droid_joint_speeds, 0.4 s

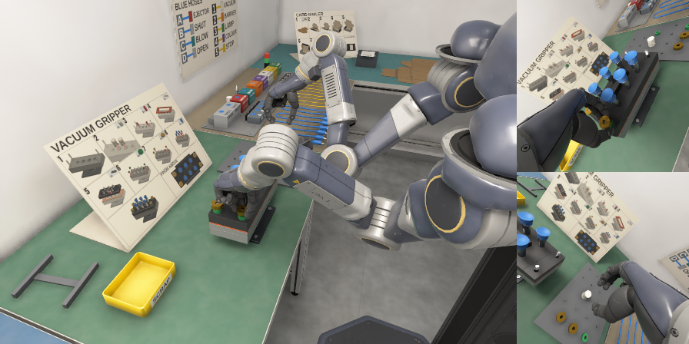R joints -21 50 45 111 -14 -115 -43, 490 -248 993, 1 0 -100, 98 21 1, 32, tips 15 23 124, 24 70 125, 7 70 126, -10 40 66, -21 39 60. L joints -60 43 62 116 -18 -103 -42, 453 92 935, 0 0 -100, -89 46 0, 19, tips 15 -30 124, 24 -63 126, 6 -64 125, -10 -40 65, -21 -39 59. Torso joints 555. Base. Camera 210 572 1411, 32 -75 -57, -92 -40 0

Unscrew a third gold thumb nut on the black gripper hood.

[0.00, -0.01, 0.00, 0.00, 0.00, 0.00, 0.00, 0.66, 0.000, 0.000, 0.000, 0.000, 0.000, 0.000, 0.000, 0.000, 0.000, 0.000, 0.000, 0.000, 0.000, 0.000, 0.000, -0.41, -0.05, -0.01, 0.05, -0.68, 0.38, 0.99, 0.96, 0.000, -0.004, -0.002, -0.001, 0.003, -0.001, 0.000, 0.000, 0.000, 0.000, 0.000, -0.009, 0.000, 0.000, -0.006, 0.002, 0.000, 0.000, 0.000]
